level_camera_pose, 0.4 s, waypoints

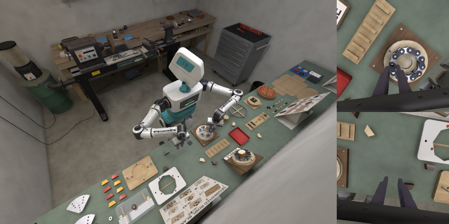R 80 1085 488, 0 100 0, -84 0 -55, 30. L 383 1154 676, 0 100 1, -98 0 20, 20. Base. Camera 2095, -1 79 61, 100 1 0
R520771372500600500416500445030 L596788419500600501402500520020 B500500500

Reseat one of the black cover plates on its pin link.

L596790419500600501402500520000
